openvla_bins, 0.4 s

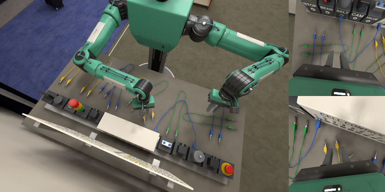R -3 96 757, 2 61 79, -99 12 -7, 28. L 341 74 663, -11 62 78, -93 -34 14, 21. Base. Camera 819, 2 -40 -91

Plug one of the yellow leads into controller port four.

128 131 133 128 128 128 65 128 127 128 128 128 128 48 128 128 128
